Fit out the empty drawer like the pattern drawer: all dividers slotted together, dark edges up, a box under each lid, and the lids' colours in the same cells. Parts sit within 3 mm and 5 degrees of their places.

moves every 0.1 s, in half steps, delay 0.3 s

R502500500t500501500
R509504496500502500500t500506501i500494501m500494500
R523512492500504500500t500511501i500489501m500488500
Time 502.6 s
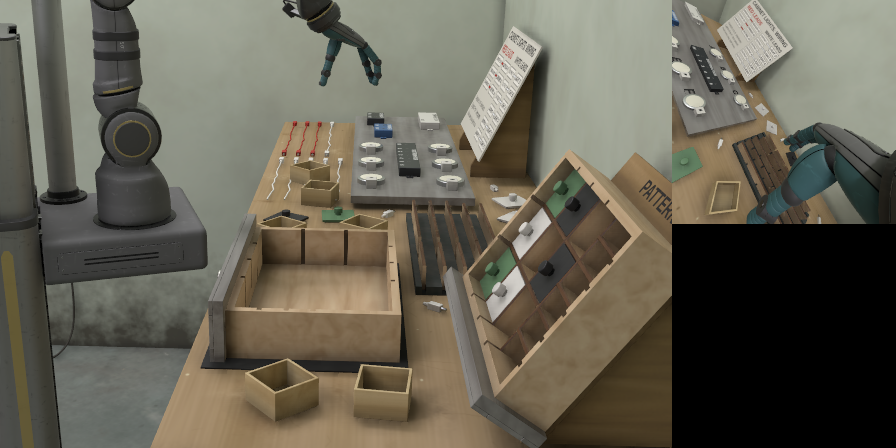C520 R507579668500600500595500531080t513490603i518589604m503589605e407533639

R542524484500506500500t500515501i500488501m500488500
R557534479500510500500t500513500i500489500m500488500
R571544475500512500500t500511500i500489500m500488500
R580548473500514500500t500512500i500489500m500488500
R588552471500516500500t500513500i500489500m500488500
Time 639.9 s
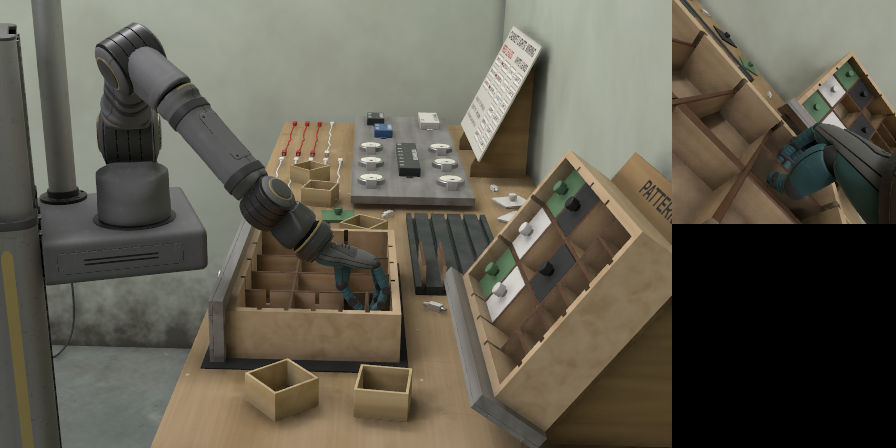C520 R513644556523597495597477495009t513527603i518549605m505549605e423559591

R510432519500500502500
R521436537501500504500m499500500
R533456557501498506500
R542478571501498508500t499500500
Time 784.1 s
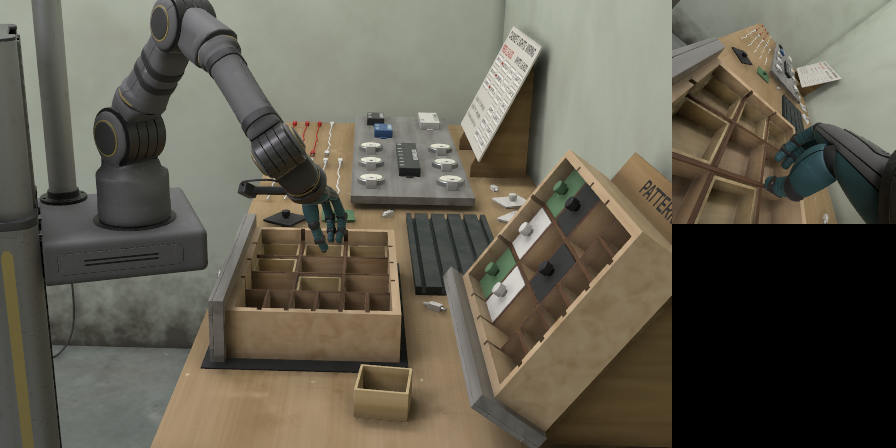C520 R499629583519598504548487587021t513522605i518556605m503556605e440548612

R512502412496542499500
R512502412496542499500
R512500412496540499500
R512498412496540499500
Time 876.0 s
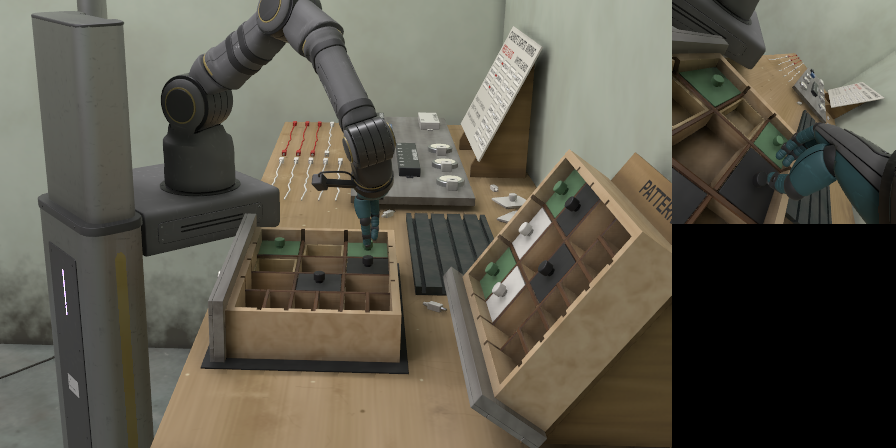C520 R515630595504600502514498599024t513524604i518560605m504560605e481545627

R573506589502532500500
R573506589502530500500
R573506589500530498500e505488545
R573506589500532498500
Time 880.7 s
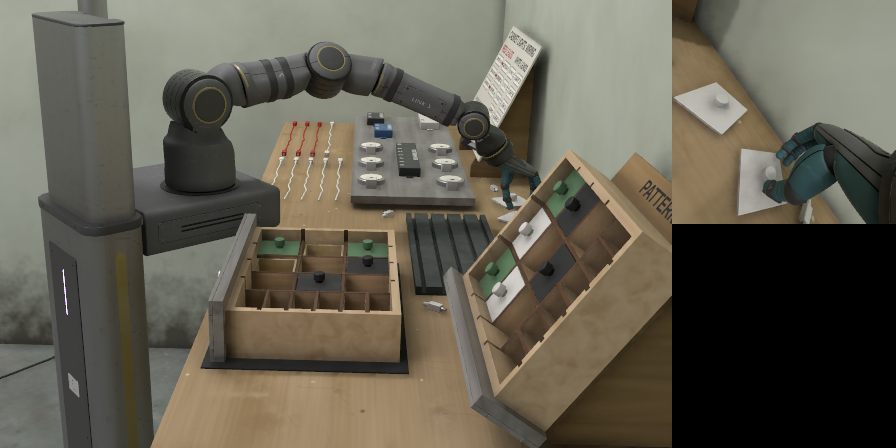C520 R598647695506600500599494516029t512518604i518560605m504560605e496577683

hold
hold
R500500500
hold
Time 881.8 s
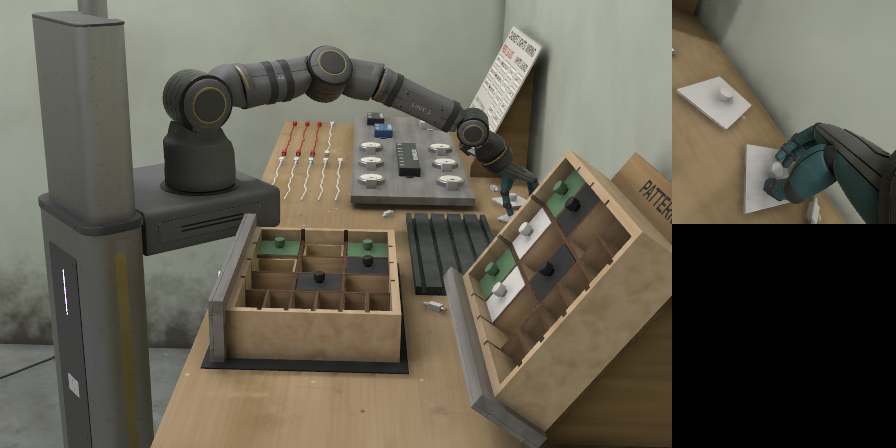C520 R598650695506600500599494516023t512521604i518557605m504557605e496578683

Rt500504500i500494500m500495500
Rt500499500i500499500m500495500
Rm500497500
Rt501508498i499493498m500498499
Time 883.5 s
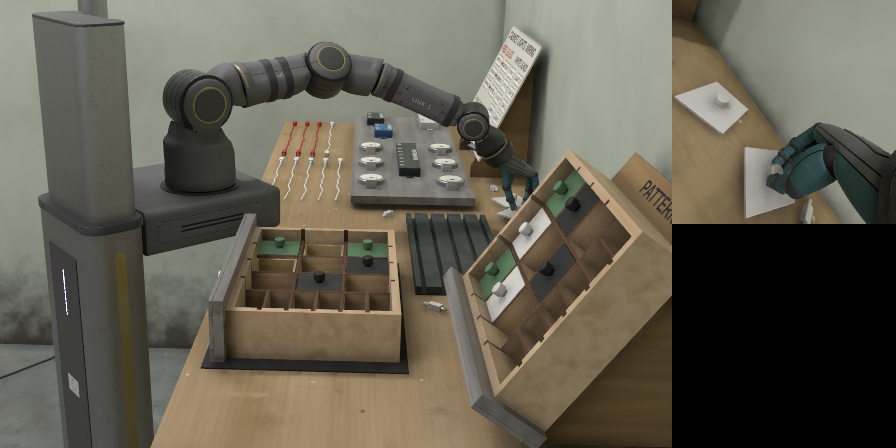C520 R598647695506600500599494516010t512526604i518549606m503548605e496576683

hold
R500492500t503520493
R500478500e495492505
R500456500500498500500i499485494m500494498
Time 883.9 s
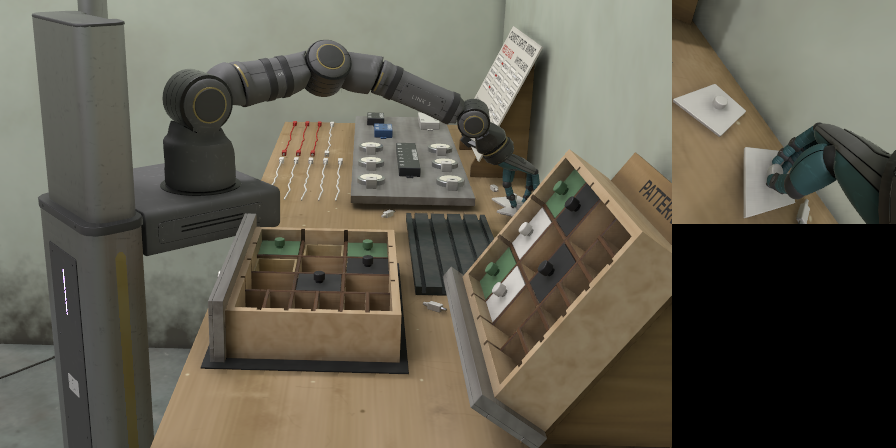C520 R598646695506600500599494516009t512526604i518549606m504548605e495576683

R500438498500496500500
R497422495500494500500
R491412491500494500500
R475420480502492500500
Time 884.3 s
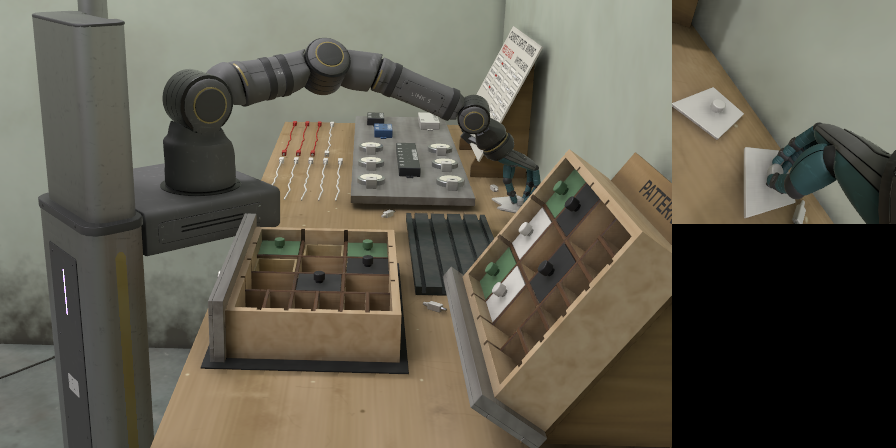C520 R598643695506600500599494516009t512526604i518549606m504548605e495574684

R453444462502490502500e467416493
R436472447502488502500
R425490439500486502500
R421498437500486500500
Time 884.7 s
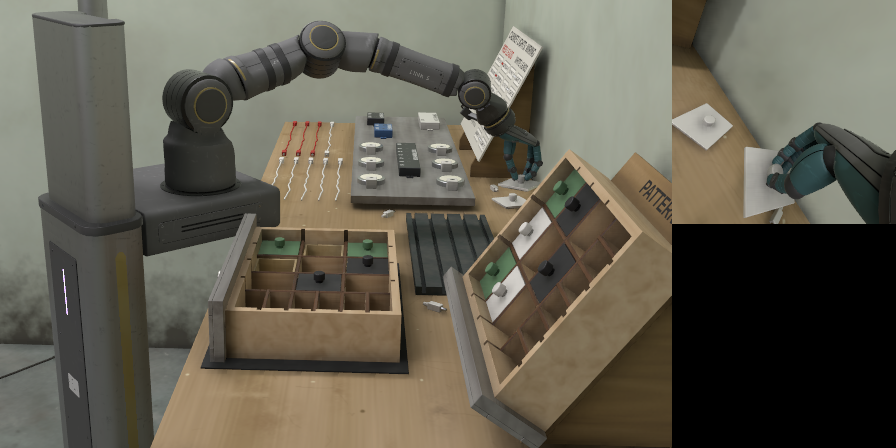C520 R596629694506600501598494520009t512526604i517549606m503548605e492565683

R419500434500486502500
R421500435500486502500e466432448
R421502435500486502500
R421502437500486502500
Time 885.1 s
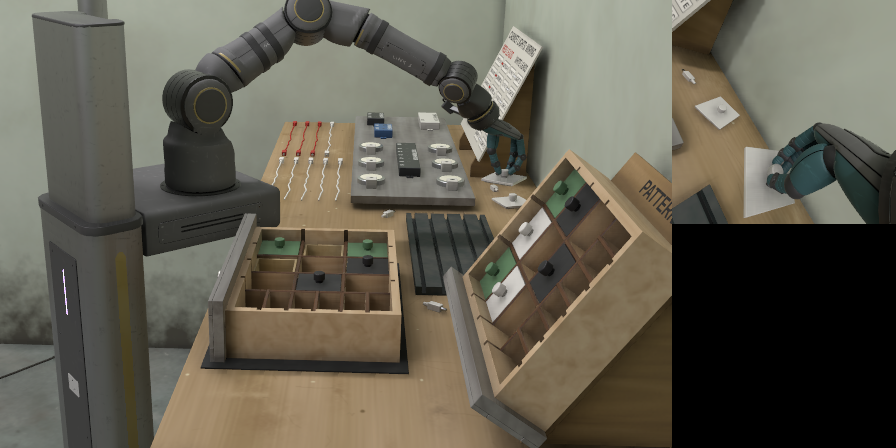C520 R585625684506600502596494527009t512526604i517549606m503548605e486549678

R421502437500486502500
R423500437502486502500
R423500435502486502500
R424500433502486502500
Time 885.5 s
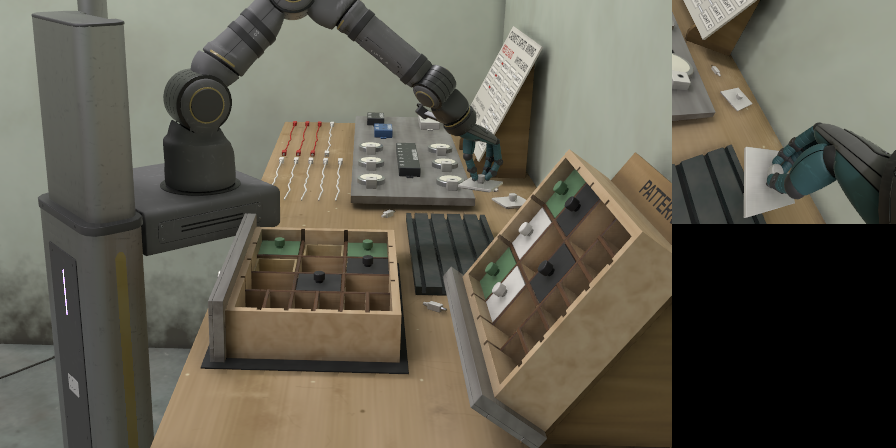C520 R571626674506600502594494535009t512526604i517549606m503548605e480538669

R423500435500486502500
R423500435500486502500
R423500437500486502500
R423502437502486502500
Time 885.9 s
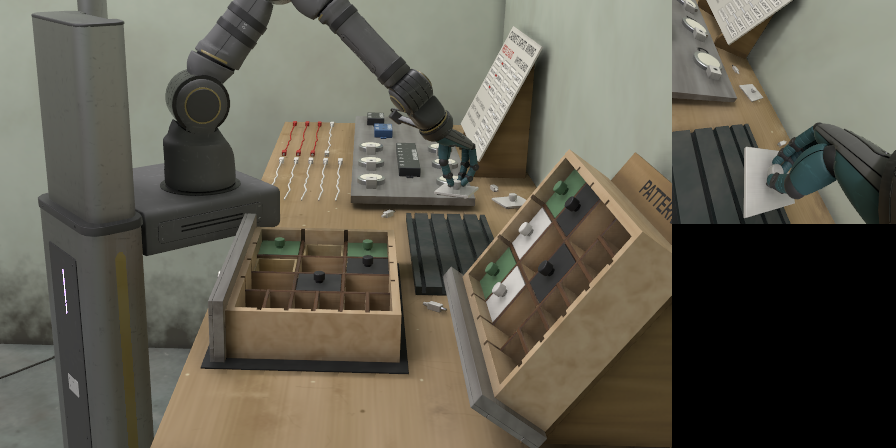C520 R558626663505600503590494542009t512526604i517549606m503548605e474531661

R423502437502486502500
R423502437502486502500
R423500437500486502500
R423500437500486502500
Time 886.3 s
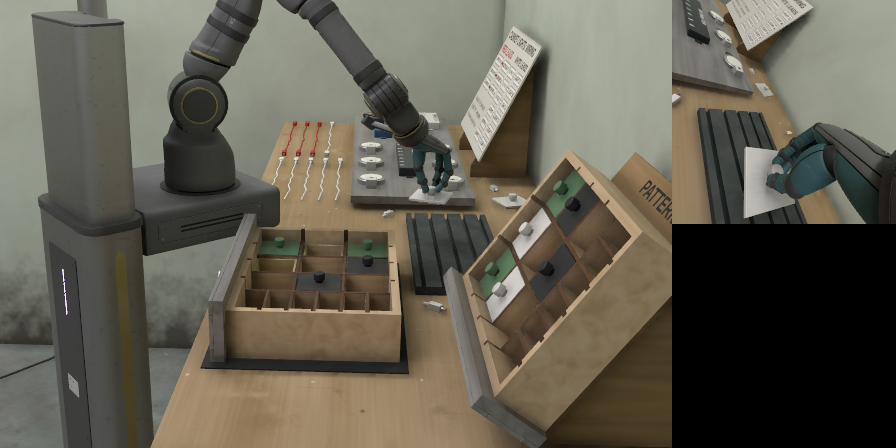C520 R545625652504600504587494550009t512526604i517549606m503548605e467527655

R423500437500486502500
R423502437502486502500
R423500437502486502500
R425500435500488502500
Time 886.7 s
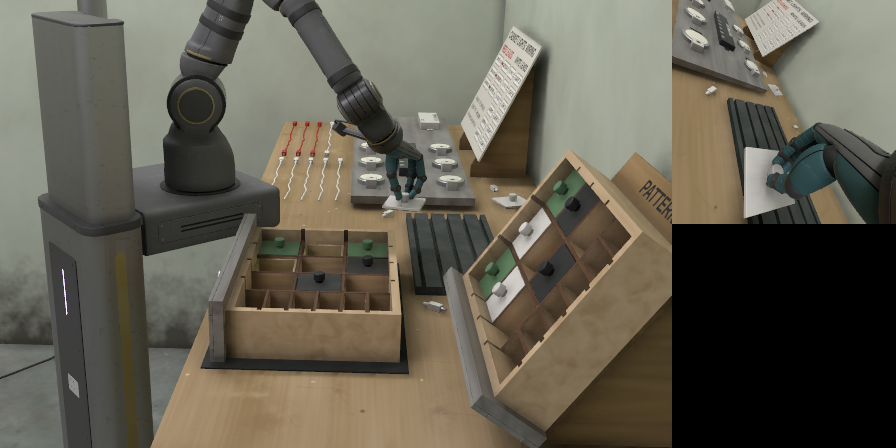C520 R531626641504600504582494557009t512526604i517549606m503548605e462525651

R425500435500488502500
R425500435500486502500
R423500435502486502500e509506483
R425502437500486502500
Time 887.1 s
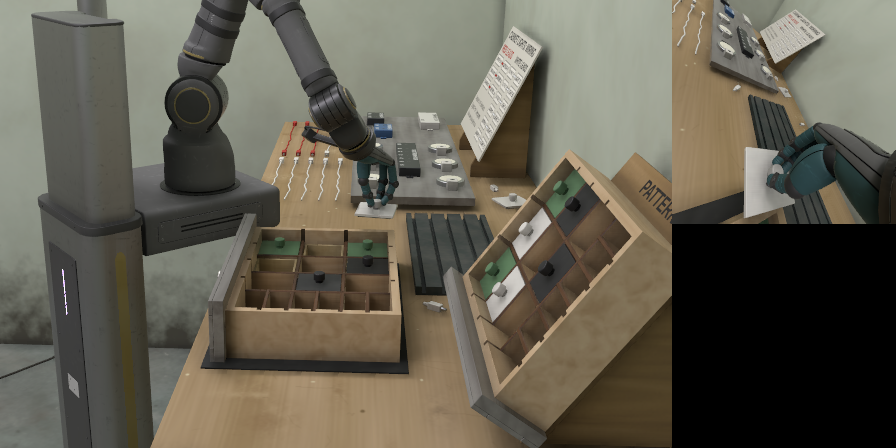C520 R518626630503600505577494563009t512526604i517548606m503548605e459524647

R430504442500488502500
R445512455500490502500
R462520470
R481524483500496500500
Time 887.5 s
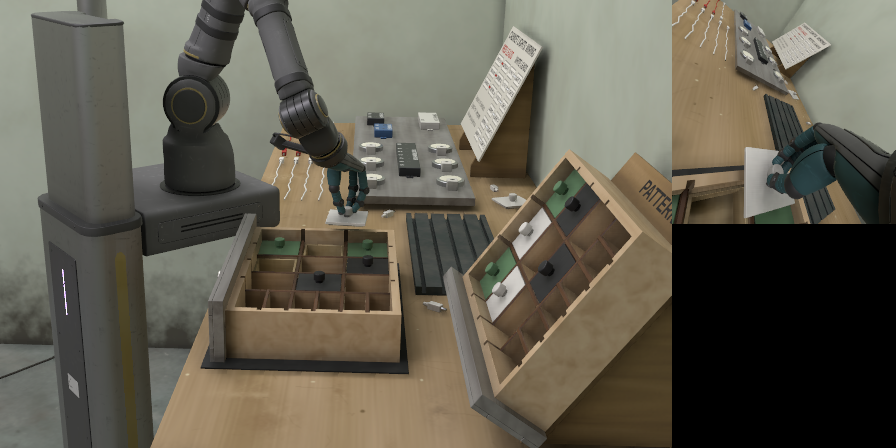C520 R504626619503600506572494569009t512526604i517548606m503548605e460525644

R493518493500498500500
R498510498
hold
hold
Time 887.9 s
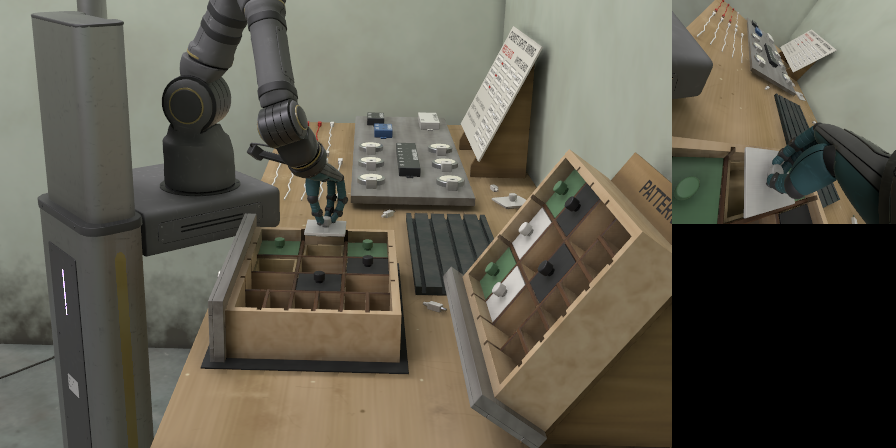C520 R497629613502600506569494572009t512526604i517548606m503548605e463527641

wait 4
R502500502
hold
R504500503
Rt502520492m500494497
hold
hold
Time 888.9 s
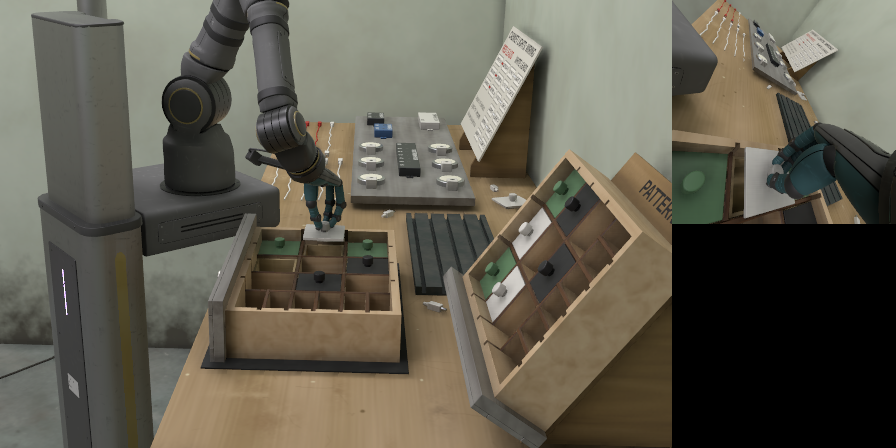C520 R496630613502600506568494573009t512526604i517548606m503548605e465528640

R500500502
R499500504
R499502506498498500500
R501506504
R502508502
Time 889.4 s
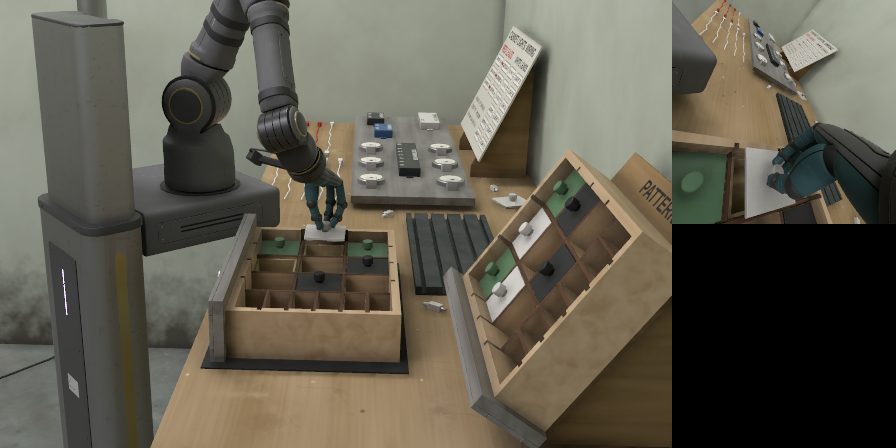C520 R496630613502600506568494573009t512527604i517548606m503548605e465528640

R502510500
R502508500
R502510500
R500512500
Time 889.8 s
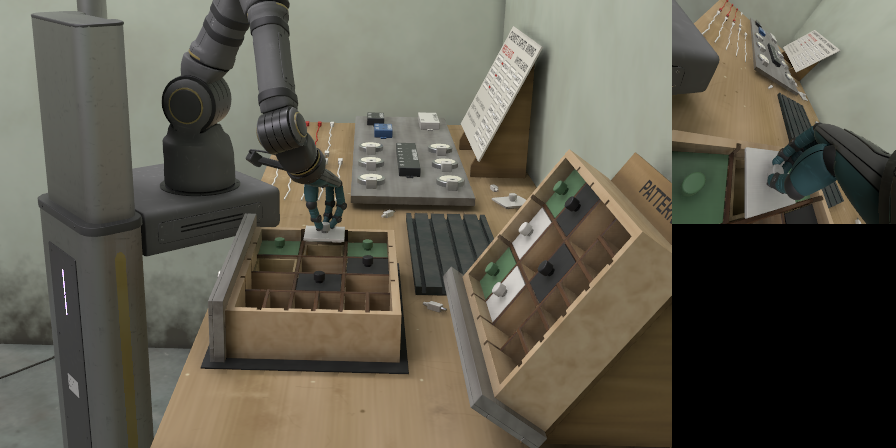C520 R496631613502600505568495574009t512527604i517548606m503548605e465528640

R500514502
R500514502
R502514502
R502514502
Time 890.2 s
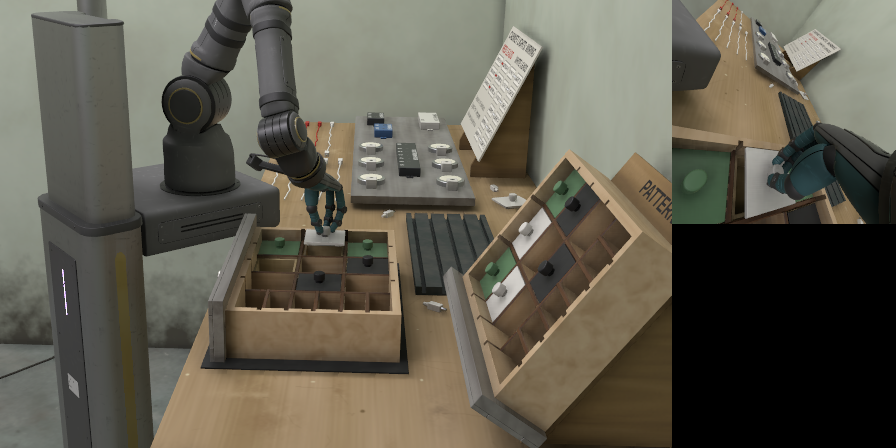C520 R496633613502600505568495574009t512527604i517548606m503548605e466529639

R502514502
R502512502
R502508502
hold
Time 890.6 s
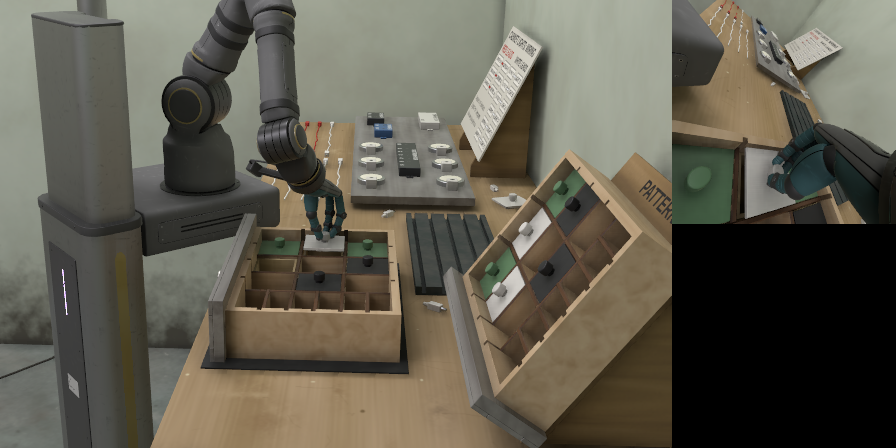C520 R496635613502600505568495573009t512527604i517548606m503548605e468530638

hold
hold
hold
R500500502
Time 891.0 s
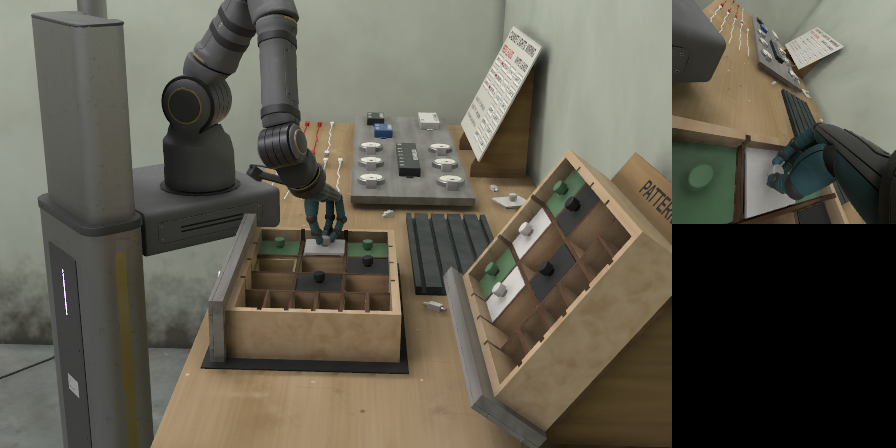C520 R496637614502600505568495573009t512527604i517548606m503548605e470531638

R498502502
hold
R498502500
R500502500
R500502500
hold
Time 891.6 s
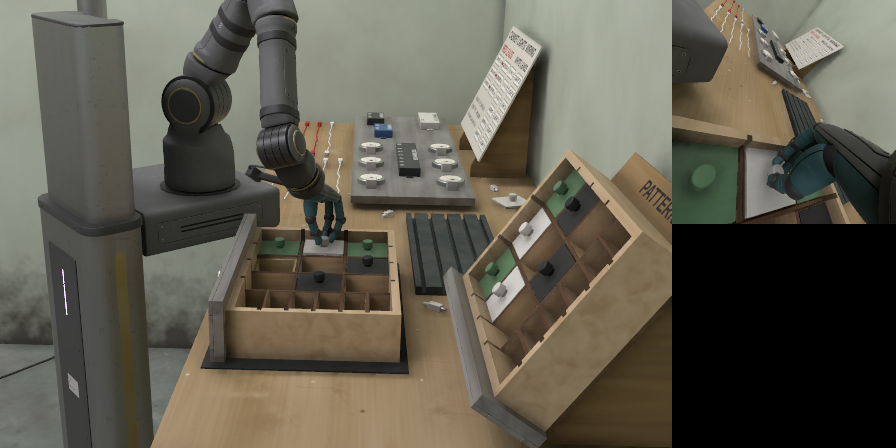C520 R496637614502600505568495573009t512527604i517548606m503548605e470531638

R502504502
hold
R502504500
R500502500
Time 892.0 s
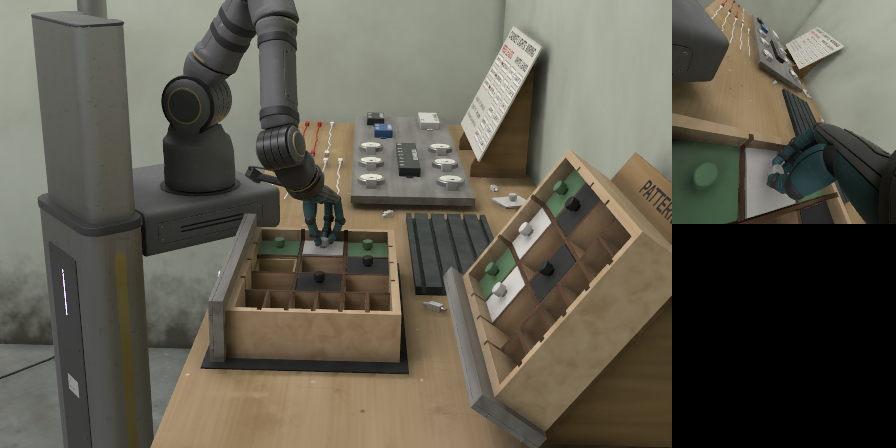C520 R496638614502600505568495573009t512527604i517548606m503548605e470531637

R500504500
hold
hold
hold
hold
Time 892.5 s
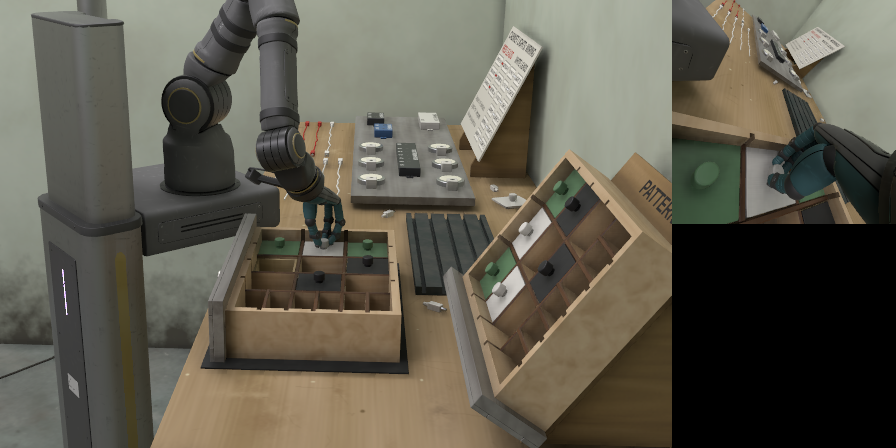C520 R496638614502600505568495573009t512527604i517548606m503548605e470531637

R502500500
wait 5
Rt501513496i500490496m501496498
Rt500503499i500498499m500499499
Rt500499500i500501500m500501500
Rt500499500i499502500m500501500
Rt500498500i499502500m500502500
Rt500498500i500502500m500503500
Rt500494500i500508500m500508500
Rt501495500i500507499
Rt501498500i500505499
hold
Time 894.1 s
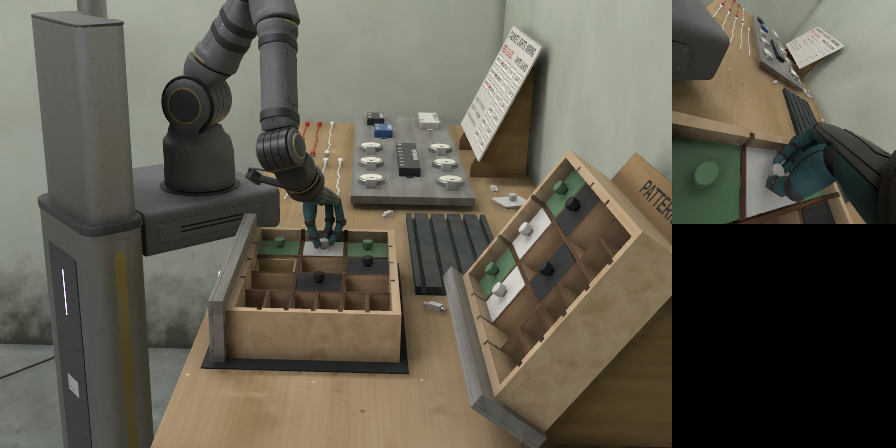C520 R496638614502600505568495573015t512524604i517552606m503551605e470531637

hold
R500498502
R500494502i500499500m501500500
R502486502
R502476500
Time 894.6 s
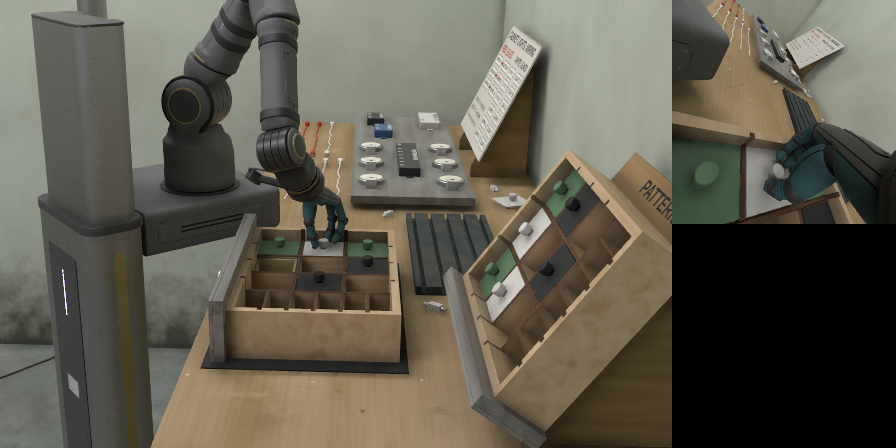C520 R496638614502600505568495573025t512520604i517558605m503558605e470531637

R502470500
R500472500
R502478502
R502486500
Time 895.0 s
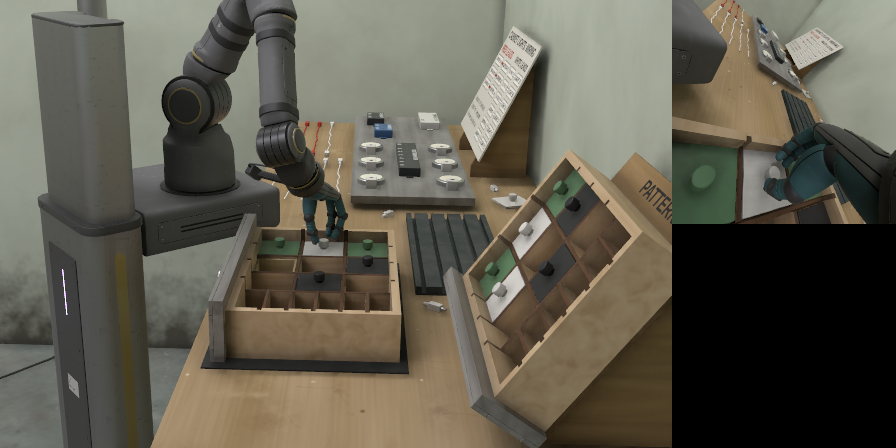C520 R496636614502600505568495573024t512520604i517557605m504558605e469530638

hold
hold
hold
R509492509500502498500t500498500i500503500m500503500
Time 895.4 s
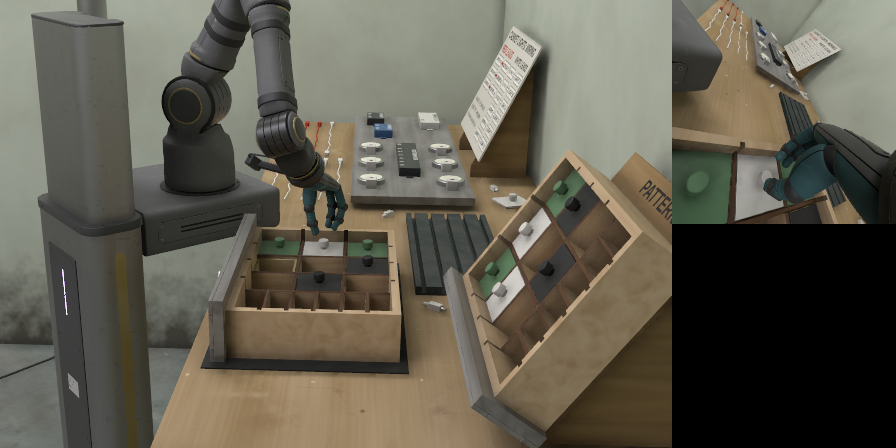C520 R496632614502600505568495573024t512520604i517557605m504558605e466528639

R517484519503506496500
R532484538503508496500t500498500
R546492554503508496500
R562500567
R571504576503506496500
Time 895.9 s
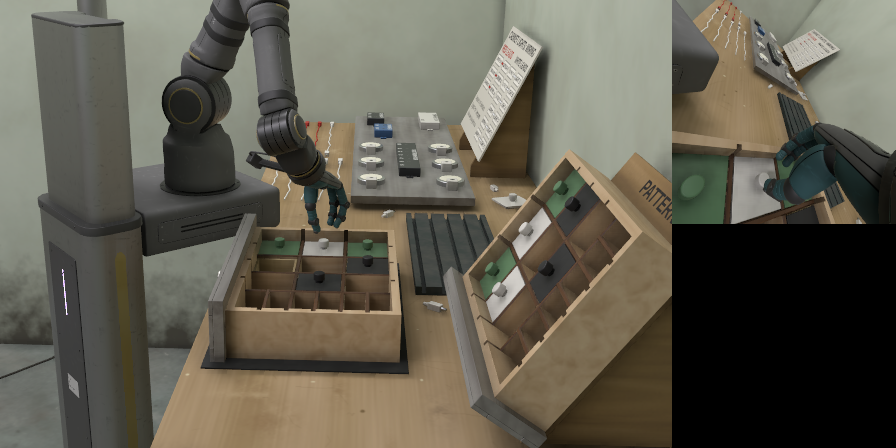C520 R497631615503600505568494573027t512519604i517559605m504560605e464527640

R574504581503508496500
R574504583503508496500
R574504583501508496500
R576506583501508496500
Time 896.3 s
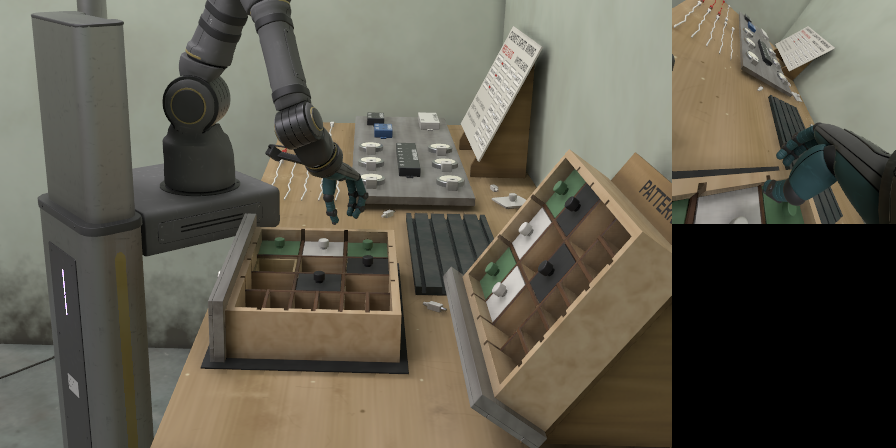C520 R506630625505600507571492570029t512518604i517560605m504561605e462526644

R578506581503508496500
R578504581503508496500
R578504581503508494500
R578506581503508494500
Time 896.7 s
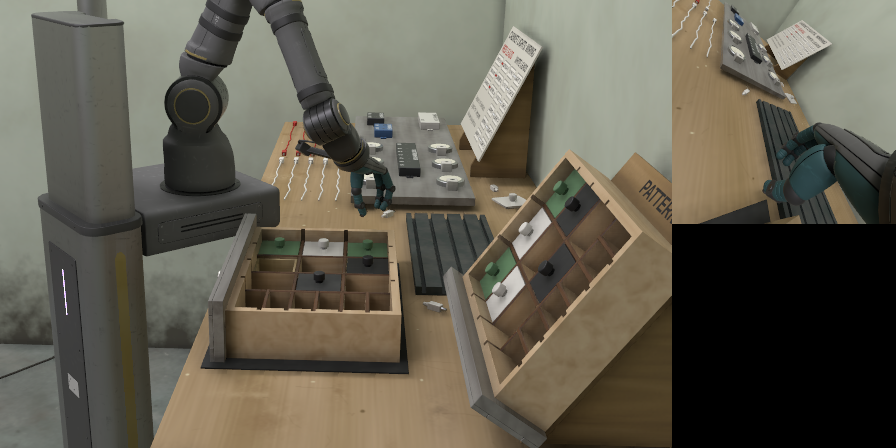C520 R519631639507599507574490566029t512518604i517560605m504561605e463526648

R578508581503508494500
R578508581503508496500
R578508583501508496500
R578506581501508496500
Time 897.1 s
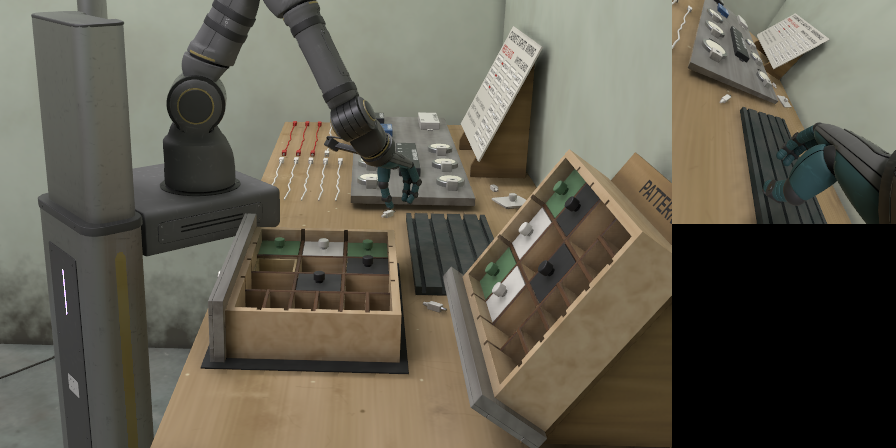C520 R532632653509599508577487563029t512518604i517560605m504561605e467527652

R578506581501506494500
R578506581503506494500
R578504583503506494500
R578504583503508496500
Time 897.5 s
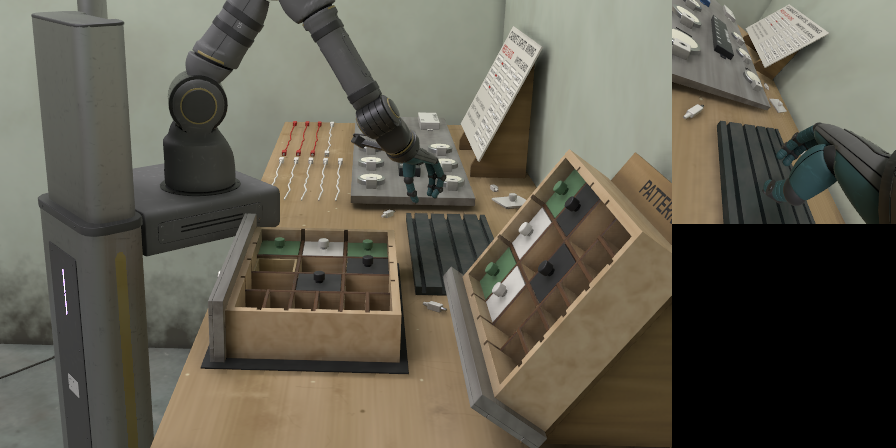C520 R545634667511599509580486559029t512518604i517560605m504561605e473531657

R576504583503508496500
R578504583503508494500
R578504583501508494500
R580504584501508494500
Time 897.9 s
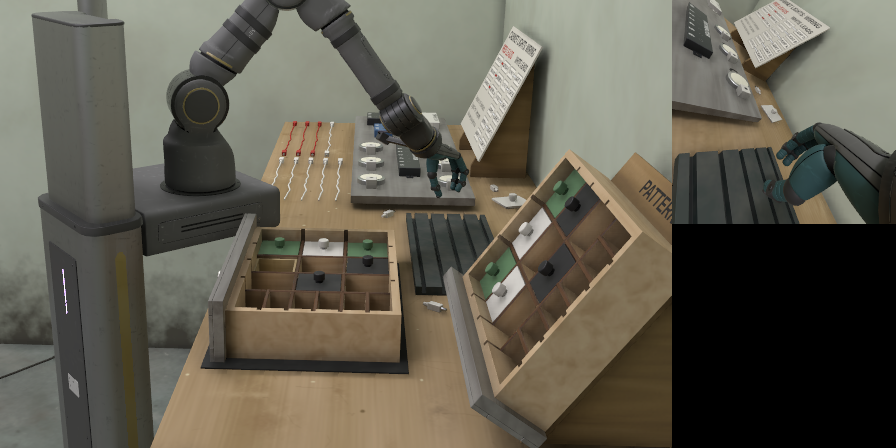C520 R559635681514599510581483556029t512518604i517560605m504561605e479536663

R578506581501508494500
R578506581503508494500
R578504579503508494500
R580504580503508496500
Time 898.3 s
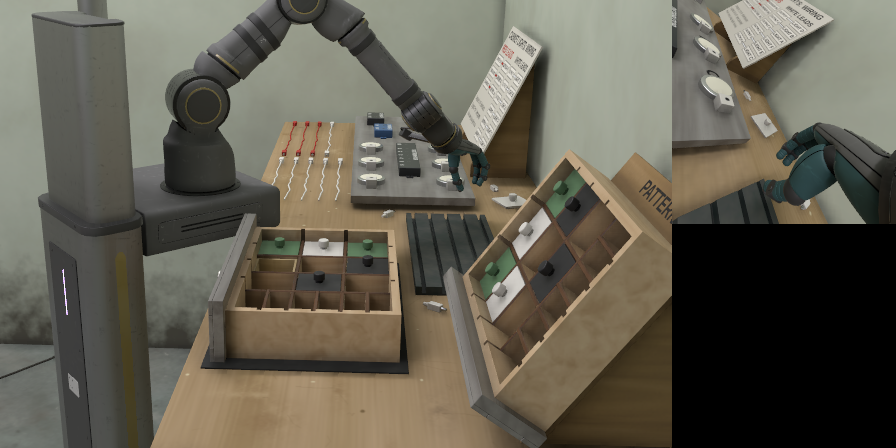C520 R572636696516598510583481552029t512518604i517560605m504561605e485543669

R580504580503508494500
R578506581501508494500
R573512577501506494500
R562520567501504496500
